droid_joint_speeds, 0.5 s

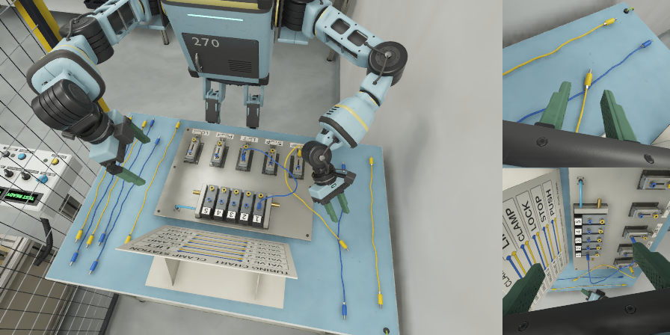R joints 116 10 -78 39 105 -98 -70, 623 -84 339, -9 36 -93, -97 -24 1, 110. L joints 110 54 -120 95 38 -68 -71, 589 455 109, 51 51 -69, 71 -71 0, 38. Torso joints 471. Base. Camera 944 226 911, -51 -7 -86, -15 99 1

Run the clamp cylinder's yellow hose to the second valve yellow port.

[0.01, 0.01, 0.00, 0.01, 0.00, 0.00, 0.01, 0.00, -0.23, -0.12, -0.13, -0.35, -0.55, 0.29, 0.30, 0.65, -0.002, 0.000, 0.000, 0.000]
